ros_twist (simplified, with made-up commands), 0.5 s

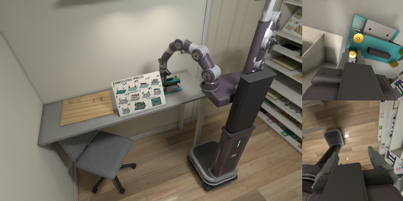R 229 -469 329, 0 -1 -100, 0 -100 1, 94. L 471 383 115, 0 0 -100, 10 -100 0, 23. Base. Camera -841 918 1094, 73 -22 -65, -34 -94 -5

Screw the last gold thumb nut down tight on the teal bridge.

right_twist: {linear: {x: 0.000, y: -0.001, z: 0.000}, angular: {x: 0.00, y: 0.00, z: 0.00}}
right_gripper: {position: 0.094}
left_twist: {linear: {x: 0.001, y: -0.001, z: 0.000}, angular: {x: 0.00, y: 0.00, z: 0.16}}
left_gripper: {position: 0.035}
cmd_vel: {linear: {x: 0.000, y: 0.000}, angular: {z: 0.000}}
